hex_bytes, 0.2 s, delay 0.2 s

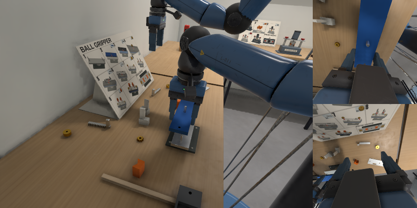R 11 189 813, 0 100 0, 30 0 95, 94. L 101 312 438, 0 100 0, 95 0 -32, 56. Base. Camera 426, 3 52 85, 100 -6 0

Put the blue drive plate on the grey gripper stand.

80080080080080080000080C81A807800800800835800800800
